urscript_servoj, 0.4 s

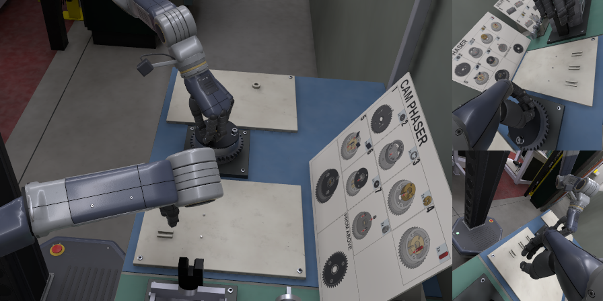R joints 67 68 -91 90 105 -87 -89, 388 -237 113, 1 0 -100, -34 94 0, 10, tips 15 35 125, 23 59 125, 6 60 125, -10 40 66, -21 39 60. L joints 44 42 -93 106 31 -64 18, 429 21 72, 1 1 -100, -74 68 0, 2, tips 15 -37 124, 24 -53 125, 7 -56 126, -9 -40 60, -21 -40 54. Torso joints 705. Base. Camera 487 -793 802, -1 73 -69, 100 6 4
servoj([1.1766, 1.1793, -1.5966, 1.5690, 1.8260, -1.5118, -1.5471]) # right
rq_move(229) # right
set_thumb([0.015, 0.035, 0.125]) # right
set_index([0.023, 0.059, 0.125]) # right
set_middle([0.006, 0.060, 0.125]) # right
set_ring([-0.010, 0.040, 0.066]) # right
set_little([-0.021, 0.039, 0.060]) # right
servoj([0.7733, 0.7330, -1.6202, 1.8516, 0.5495, -1.1254, 0.3066]) # left
rq_move(249) # left
set_thumb([0.015, -0.037, 0.124]) # left
set_index([0.024, -0.053, 0.125]) # left
set_middle([0.007, -0.056, 0.126]) # left
set_ring([-0.009, -0.040, 0.060]) # left
set_little([-0.021, -0.040, 0.054]) # left
set_torso([0.705])
set_base([0.000, 0.000, 0.0000])

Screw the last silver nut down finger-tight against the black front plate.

servoj([1.1774, 1.1803, -1.5964, 1.5713, 1.8262, -1.5120, -1.5452]) # right
rq_move(227) # right
set_ring([-0.010, 0.040, 0.065]) # right
servoj([0.6705, 0.9966, -1.5854, 1.5725, 1.4028, -1.0526, -0.7402]) # left
rq_move(255) # left
set_thumb([0.016, -0.053, 0.119]) # left
set_index([0.022, -0.046, 0.122]) # left
set_middle([0.006, -0.046, 0.121]) # left
set_ring([-0.010, -0.040, 0.057]) # left
set_little([-0.021, -0.041, 0.051]) # left
set_base([0.000, 0.000, 0.0003])
